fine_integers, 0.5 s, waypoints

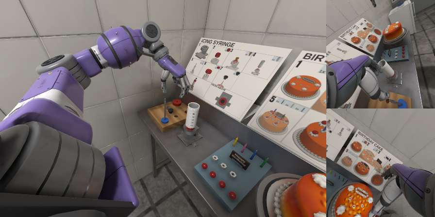R 477 -85 385, 0 0 -100, 100 0 0, 96, tips 15 -12 123, 21 106 124, 4 106 125, -13 107 122. L 427 435 217, 0 0 -100, -57 82 0, 57, tips 16 -11 124, 23 -83 126, 6 -83 125, -10 -40 66. Base. Head 58 35. Camera 153 74 457, 43 69 -58, 85 -53 0
47744,-8527,38547,-22204,-22208,-7,9600,1494,-1195,12309,2112,10564,12424,395,10618,12530,-1255,10667,12163,42719,43510,21695,-9453,29953,-10,5683,1560,-1097,12446,2330,-8273,12566,595,-8289,12496,-994,-4019,6599,0,0,0,10125,6175

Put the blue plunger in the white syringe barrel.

47728,-8524,38557,-22214,-22213,-6,9600,1493,-1193,12310,2112,10562,12425,393,10616,12531,-1256,10666,12164,41261,46557,21695,-17750,25930,12,5665,1545,-1110,12447,2333,-8352,12565,597,-8294,12492,-989,-4004,6522,-3,5,1,10117,6175
